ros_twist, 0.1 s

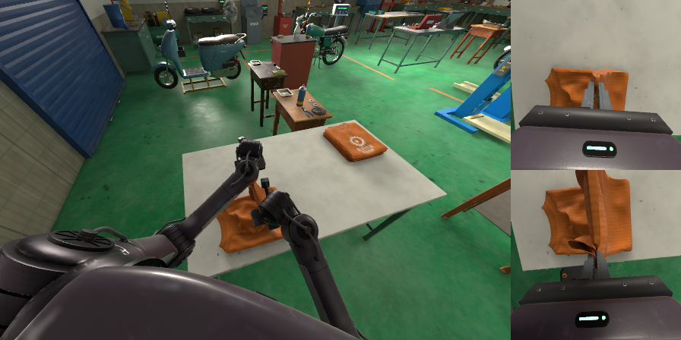R 394 85 231, 27 15 -95, 60 -80 5, 4. L 562 215 231, 27 15 -95, 60 -80 5, 6. Base. Head 20 49. Camera 128 30 802, 62 23 -75, 34 -94 0

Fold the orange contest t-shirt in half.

right_twist: {linear: {x: 0.022, y: -0.012, z: 0.000}, angular: {x: 0.00, y: 0.00, z: 0.00}}
right_gripper: {position: 0.000}
left_twist: {linear: {x: 0.019, y: -0.018, z: -0.005}, angular: {x: 0.00, y: 0.00, z: 0.00}}
left_gripper: {position: 0.005}
cmd_vel: {linear: {x: -0.028, y: 0.016}, angular: {z: 0.00}}
head: {pan: 0.00, tilt: 0.00}
